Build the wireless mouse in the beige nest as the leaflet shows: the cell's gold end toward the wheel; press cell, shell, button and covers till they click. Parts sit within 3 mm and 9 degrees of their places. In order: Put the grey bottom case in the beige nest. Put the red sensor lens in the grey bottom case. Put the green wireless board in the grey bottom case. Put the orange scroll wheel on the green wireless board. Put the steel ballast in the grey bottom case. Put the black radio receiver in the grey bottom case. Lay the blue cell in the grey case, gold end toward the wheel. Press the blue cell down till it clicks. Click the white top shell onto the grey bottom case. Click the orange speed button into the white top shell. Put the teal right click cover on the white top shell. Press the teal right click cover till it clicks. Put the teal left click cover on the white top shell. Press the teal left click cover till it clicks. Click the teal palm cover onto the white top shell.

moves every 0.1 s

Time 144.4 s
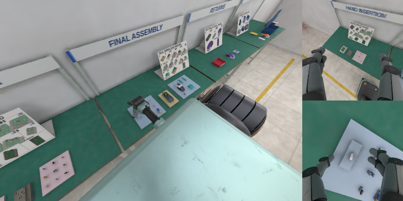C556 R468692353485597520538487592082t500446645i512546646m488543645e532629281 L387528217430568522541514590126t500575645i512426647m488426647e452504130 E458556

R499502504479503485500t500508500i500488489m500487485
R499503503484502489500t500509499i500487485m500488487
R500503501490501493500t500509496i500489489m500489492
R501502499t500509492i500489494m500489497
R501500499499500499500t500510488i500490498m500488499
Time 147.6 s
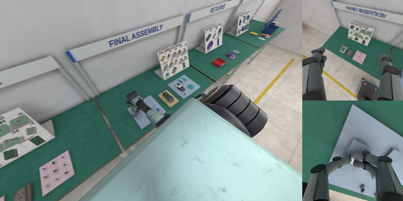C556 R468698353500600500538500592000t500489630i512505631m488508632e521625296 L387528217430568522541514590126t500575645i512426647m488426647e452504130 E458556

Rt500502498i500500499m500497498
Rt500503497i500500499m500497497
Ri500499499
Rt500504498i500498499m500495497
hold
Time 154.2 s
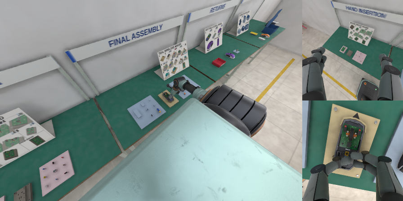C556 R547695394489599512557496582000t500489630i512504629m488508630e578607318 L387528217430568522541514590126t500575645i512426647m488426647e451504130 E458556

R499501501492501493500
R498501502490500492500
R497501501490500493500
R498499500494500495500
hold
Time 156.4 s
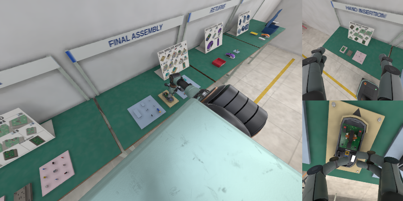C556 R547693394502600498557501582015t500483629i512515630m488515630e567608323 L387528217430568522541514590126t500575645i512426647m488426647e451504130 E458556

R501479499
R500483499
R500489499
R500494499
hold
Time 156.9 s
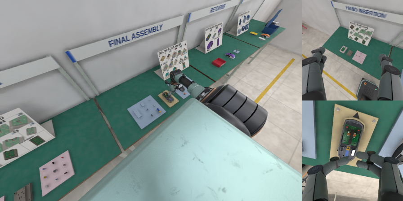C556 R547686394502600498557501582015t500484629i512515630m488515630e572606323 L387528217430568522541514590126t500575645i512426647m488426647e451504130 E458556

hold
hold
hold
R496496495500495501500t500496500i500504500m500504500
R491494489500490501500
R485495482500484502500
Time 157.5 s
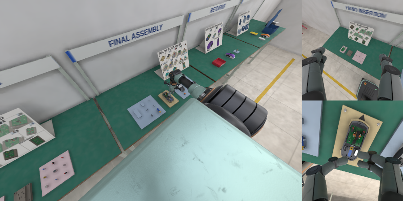C556 R544685391501600498549501587021t500481629i512518630m488518630e574606322 L387528217430568522541514590126t500575645i512426647m488426647e451504130 E458556

R479498476500478503500
R476499473501474503500
R475499473501474503500
R475499472500474503500
R475499472500473503500
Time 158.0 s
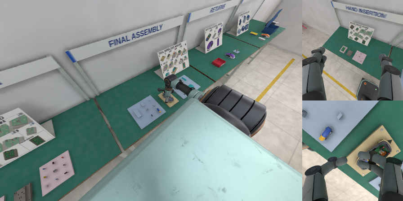C556 R531685378496600499503501600022t500480629i512519630m488519630e577610315 L387528217430568522541514590126t500575645i512426647m488426647e451504130 E458556

R476499474500474503500
R475500473500474503500
R475499474500474503500
R476499474500474503500
R475499473500473503500
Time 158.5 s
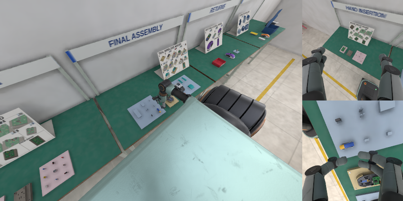C556 R518685364492600496455500590022t500480629i512519630m488519630e574615307 L387528217430568522541514590126t500575645i512426647m488426647e451504130 E458556

R476500473500474503500
R475500473500474503500
R475500474501474503500
R476503474501474503500
R477508474500475503500
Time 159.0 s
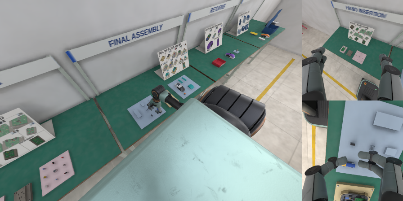C556 R504686349489599493419495558022t500480629i512519630m488519630e566623297 L387528217430568522541514590126t500575645i512426647m488426647e451504130 E458556

R483516481500482502500
R490521489500490501500
R496519495500495501500
R499514499
R501507500
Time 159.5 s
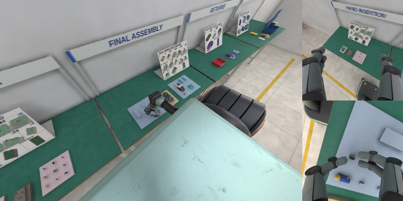C556 R500695345489599491411494545022t500480629i512519630m488519630e559626291 L387528217430568522541514590126t500575645i512426647m488426647e451504130 E458556

hold
hold
R500499500
R500499500
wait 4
R501500501
hold
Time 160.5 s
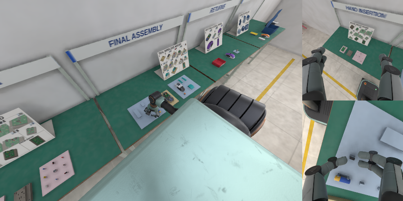C556 R500695345489599491411494546022t500480629i512519630m488519630e559626291 L387528217430568522541514590126t500575645i512426647m488426647e451504130 E458556

hold
hold
R501505500500499500500
R501511500500497500500
R501513500
R501510500
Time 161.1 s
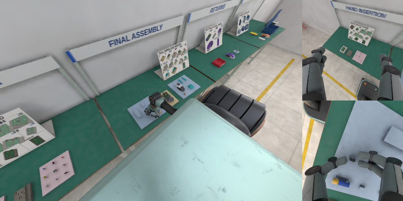C556 R501699346489599491410494543022t500480629i512519630m488519630e558627292 L387528217430568522541514590126t500575645i512426647m488426647e451504130 E458556

R501505499
hold
R500500499
Rt500506500i500496500m500496500
Ri500495500m500495500
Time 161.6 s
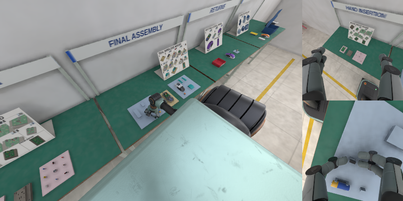C556 R500701346489599491410494543019t500482629i512518630m488518630e557627291 L387528217430568522541514590126t500575645i512426647m488426647e451504130 E458556

Rt500506500
Ri500495500m500495500
Rt500502500i500495500m500495500
Rt500502500i500495500
Rt500498500i500495500m500501500
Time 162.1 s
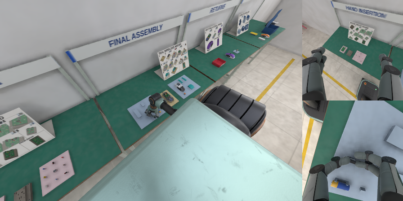C556 R500700346489599491410494543008t500486630i512511630m488513631e557627291 L387528217430568522541514590126t500575645i512426647m488426647e451504130 E458556

Ri500495500
Ri500495500
Ri500495500
Rt500503499i500500499m500498499
Rt500505500i500498500m500496500
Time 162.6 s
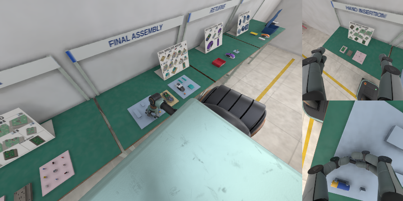C556 R500701346489599491410494543008t500485630i512505630m488514631e557627291 L387528217430568522541514590126t500575645i512426647m488426647e451504130 E458556

R501496500t500506500m500495500
R501489500t500501500i500500501m500499500
R501480500t500501498i500499499m500498498
R502473502t500502497m500497497
R508471507t500504498i500497499m500496498
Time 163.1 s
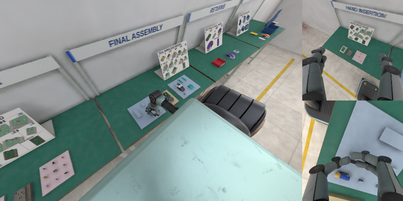C556 R501691346489599491410494543004t500487629i512504630m488513630e560626292 L387528217430568522541514590126t500575645i512426647m488426647e451504130 E458556

R516474516
R524482525500500500500
R530492532501500500500
R535497536t500502499
R536499537
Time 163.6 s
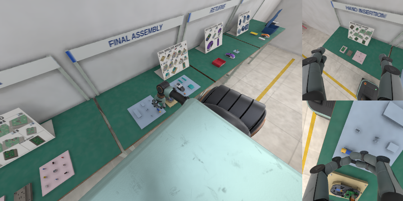C556 R516685362489599492410494543002t500488629i512502629m488513631e572618305 L387528217430568522541514590126t500575645i512426647m488426647e451504130 E458556

R536499537501501501500
R534499535
R534499535
R534500535501500500500
R530504531
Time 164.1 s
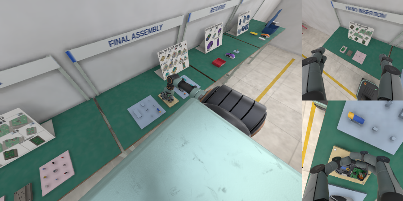C556 R534686381488599493411492544002t500488629i512502629m488513631e578608317 L387528217430568522541514590126t500575645i512426647m488426647e451504130 E458556

R524510525
R516514516501500500500
R507513506t500503499m500495498
R502509500
hold
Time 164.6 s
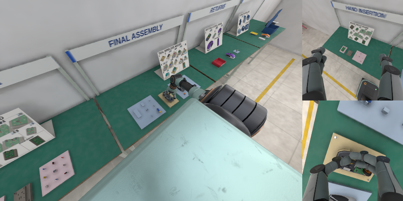C556 R540692386488599493411492544002t500488630i512502629m488513631e574608320 L387528217430568522541514590126t500575645i512426647m488426647e451504130 E458556

R499500499
hold
hold
hold
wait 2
R502500499500500506500
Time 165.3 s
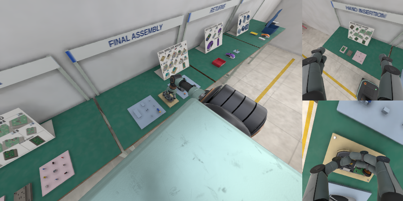C556 R539692387487599494411491544002t500488630i512502629m488513631e573608320 L387528217430568522541514590126t500575645i512426647m488426647e451504130 E458556

R503501499499500511500
R503501500499500513500
R503501500500499513500
R503501500500499514500
R502501499499500513500
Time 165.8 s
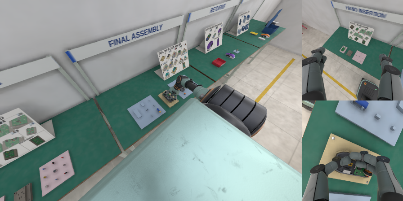C556 R540693387464593492415470543002t500488630i512502629m488513631e577605320 L387528217430568522541514590126t500575645i512426647m488426647e451504130 E458556

R501501500500500508500
R500501500
R500501499
R500501499
R501501499
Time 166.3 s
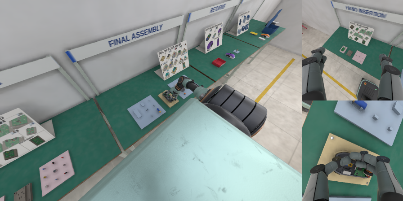C556 R540694387460591492416466543002t500488630i512502629m488513631e576605321 L387528217430568522541514590126t500575645i512426647m488426647e451504130 E458556

R501500500
R502500500
R501499500500500499500
R500500499503501495500
R498500498506502492500t500502499m500494497
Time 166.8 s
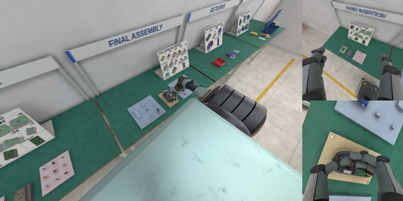C556 R541695387464593495415469543002t500488630i512502629m488513631e577606320 L387528217430568522541514590126t500575645i512426647m488426647e451504130 E458556

R499500497506502491500
R499499497505501492500
R499500497504501494500
R499500498502501494500
R499500499499501493500
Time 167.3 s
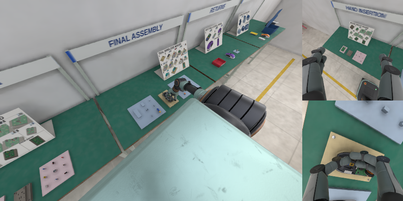C556 R541695386477597502413478543002t500488630i512502629m488513631e580606316 L387528217430568522541514590126t500575645i512426647m488426647e451504130 E458556

R498500501496500493500
R498500501494500493500
R498500501494500493500
hold
R499499499499500498500
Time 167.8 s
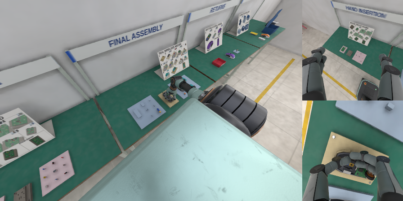C556 R540695387487599494411491545002t500488630i512502629m488513631e572609320 L387528217430568522541514590126t500575645i512426647m488426647e451504130 E458556

hold
hold
hold
hold
Rm500496498
Rt500501500m500499500
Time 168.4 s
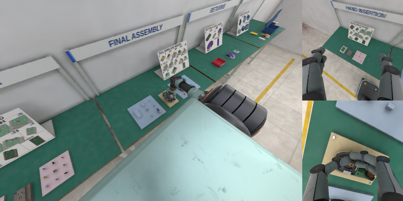C556 R540695387487599494411491545002t500488630i512502629m488513631e572609320 L387528217430568522541514590126t500575645i512426647m488426647e451504130 E458556

Rt500499500i500501500m500501500
Rt500498500i500503500m500502500
Rt500496499i500504500m500503499
Rt500495499i500505500m500504499
Rt500495500i500511501m500505500
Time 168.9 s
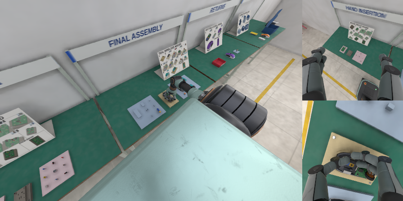C556 R540695387487599494411491545009t500484629i512505629m488516630e572609320 L387528217430568522541514590126t500575645i512426647m488426647e451504130 E458556

Rt500498500i500510501m500501500
Ri500508501m500499500
Rt500501500
hold
Ri500501500
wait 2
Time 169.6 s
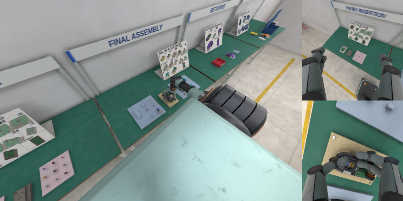C556 R540695387487599494411491545016t500483630i512516631m488517630e572609320 L387528217430568522541514590126t500575645i512426647m488426647e451504130 E458556

R501493500
R501488500
R500487499
R500489499
R500493499
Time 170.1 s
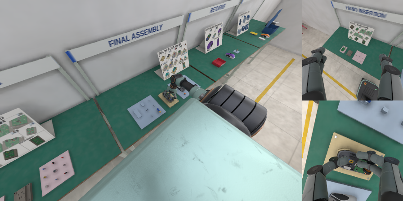C556 R540690387487599495411491545016t500483630i512516631m488517630e575607320 L387528217430568522541514590126t500575645i512426647m488426647e451504130 E458556

hold
hold
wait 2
R500495499
R500492499
R500492499
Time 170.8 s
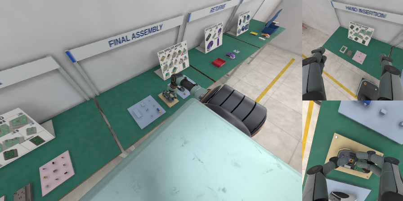C556 R540689387487599494411491545016t500483630i512516631m488517630e576607320 L387528217430568522541514590126t500575645i512426647m488426647e451504130 E458556

R500494500
R500496500
hold
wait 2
Rt500498502i500502502m500502502
Rt500486512i500514512m500514512
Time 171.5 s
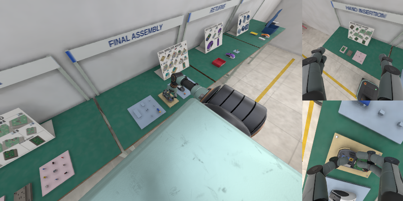C556 R540687387487599494411491545017t500483630i512516631m488517630e577606320 L387528217430568522541514590126t500575645i512426647m488426647e451504130 E458556

Rt500468518i500536518m500535518
Rt500453514i500548514m500547514
Rt500457505i500544505m500543505
Rt500471499
Rt500486498i500513498m500513498
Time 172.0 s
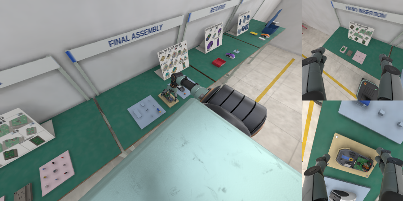C556 R540687387487599494411491545122t500430647i512569648m488569648e577606320 L387528217430568522541514590126t500575645i512426647m488426647e451504130 E458556

hold
hold
R498491497500501500500t500508500i500492500m500491500
R495485493501502499500t500512500i500488500m500488500
R486487481502504497500m500489499
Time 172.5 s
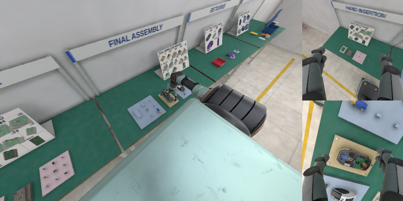C556 R539684385489599496412492546113t500434646i512564647m488564647e579605319 L387528217430568522541514590126t500575645i512426647m488426647e451504130 E458556

R477494470503507495500t500509499i500491499m500490499
R469497462503509493500t500506499i500490499m500489500
R466499459504511492500t500506499i500489499m500488500
R465500458504511492500t500506500i500489500m500487500
R468503461504510493500t500507500i500488500m500488500
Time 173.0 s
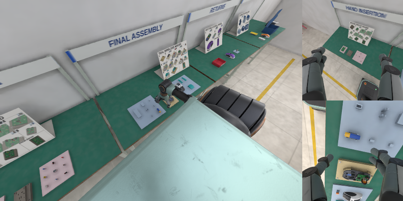C556 R524683367500600503420499560090t500443645i512551646m488549646e576615307 L387528217430568522541514590126t500575645i512426647m488426647e451504130 E458556

R475510470503508495500t500508500i500488500m500490500
R482518479502506496500t500508500i500495500m500495500
R491519489t500508500i500495500m500496500
R498514497t500509500
R501507500t500501500i500497500m500497500
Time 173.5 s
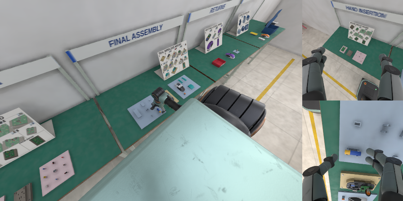C556 R516691358507600506425501567067t500456646i512540646m488540646e565624296 L387528217430568522541514590126t500575645i512426647m488426647e451504130 E458556

Rt500512499i500487499m500488499
Rt500501500i500499500m500499500
Rt500514498i500491499m500492499
Rt500499500i500505500m500506500
hold
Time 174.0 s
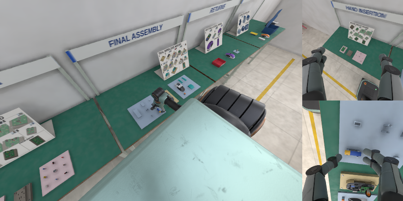C556 R516691358507600506425501566053t500464645i512534646m488535646e565624296 L387528217430568522541514590126t500575645i512426647m488426647e451504130 E458556

Ri500506501m500506501
hold
hold
hold
R500506500
R500513500
